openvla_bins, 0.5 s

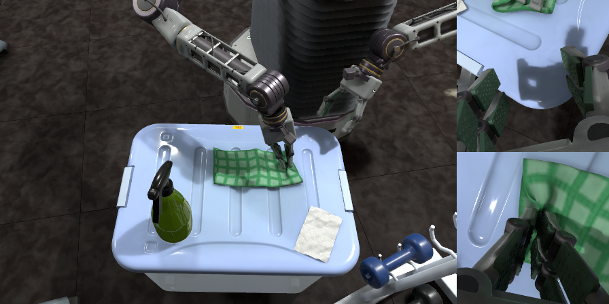R 156 16 1050, 27 70 67, -96 25 13, 8. L 297 -90 1066, -48 80 36, -68 -60 42, 70. Camera 1276, 1 -58 -81

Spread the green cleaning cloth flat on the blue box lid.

128 127 127 128 128 128 13 128 128 128 128 128 128 159
